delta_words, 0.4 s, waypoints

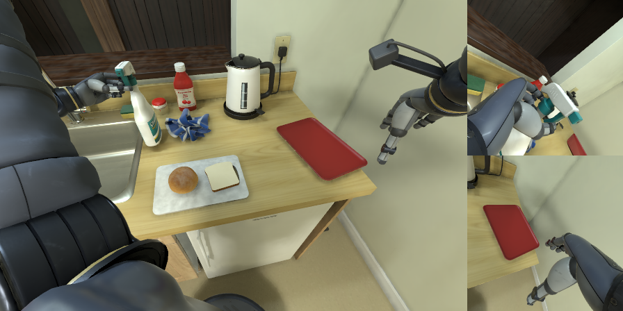R 309 255 283, 0 100 0, 55 0 84, 96, tips 15 -12 123, 21 106 124, 4 106 125, -13 107 122, -28 104 102. L -310 258 540, 98 8 18, 18 0 -98, 28, tips 13 -17 124, 14 -75 125, 6 -45 63, -10 -43 56, -22 -42 51. Camera 497, 0 73 69, 100 0 0

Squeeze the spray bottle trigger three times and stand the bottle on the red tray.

R near 1 tipaway 0 L right 14 up 30 near 12 tipaway 0 close 15t505471493i505528492m500500500r499500501l500500500
